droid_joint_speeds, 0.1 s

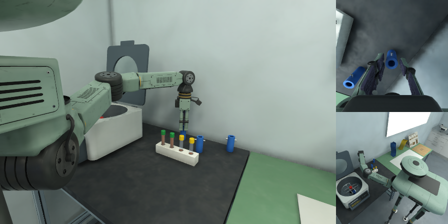R joints -25 104 94 65 75 92 30, 855 -89 81, 0 0 -100, 94 34 0, 40. Torso joints 617. Base. Camera 68 -323 385, 89 36 -27, 38 -92 2

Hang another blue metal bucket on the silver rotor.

[0.00, 0.00, 0.00, 0.00, 0.00, 0.00, -0.01, 1.00, 0.000, 0.000, 0.000, 0.00]
